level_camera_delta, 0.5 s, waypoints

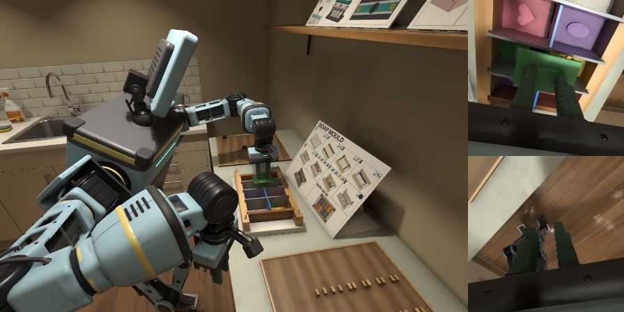R -50 474 328, 0 100 0, -38 0 -92, 22. L 91 546 796, 0 100 0, -99 0 -12, 24. Base. Camera 674, -2 49 87, 100 4 0

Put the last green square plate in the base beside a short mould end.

R500499500500500500500 L470507391500502500476 B500500500
